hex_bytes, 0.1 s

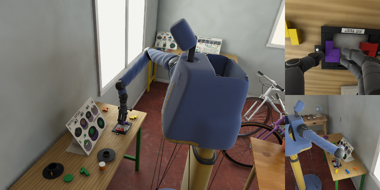R -118 1193 1566, 0 100 -1, -32 -1 -95, 44, tips 0 -34 177, 15 33 178, -15 33 178. Base. Camera 1230, 2 50 86, 100 -5 0

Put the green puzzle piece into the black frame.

8008017C6800800800B5F800800800800800800800800800800800800
